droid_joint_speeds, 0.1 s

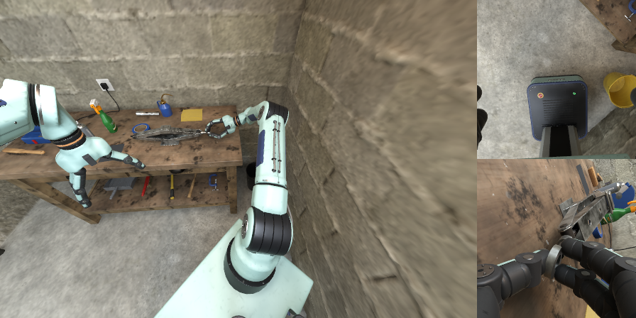R joints 53 52 9 64 29 80 -121, 690 -555 62, 66 65 -38, 55 -7 83, 2, tips 0 -14 177, 15 14 179, -15 8 176. L joints -39 31 -7 85 -40 89 102, 532 -15 270, 0 0 -100, 0 -100 0, 152, tips 0 92 177, 15 -91 178, -15 -91 178. Torso joints 522. Camera 21 -59 725, 43 -50 -75, -76 -65 0

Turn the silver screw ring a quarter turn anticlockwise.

[0.08, -0.01, 0.15, 0.04, -0.07, -0.12, -0.58, 1.00, 0.000, 0.000, 0.000, 0.000, -0.011, -0.013, 0.000, 0.000, 0.000, 0.00, 0.00, 0.00, 0.00, 0.00, 0.00, 0.00, 0.00, 0.000, 0.000, 0.000, 0.000, 0.000, 0.000, 0.000, 0.000, 0.000, 0.000]
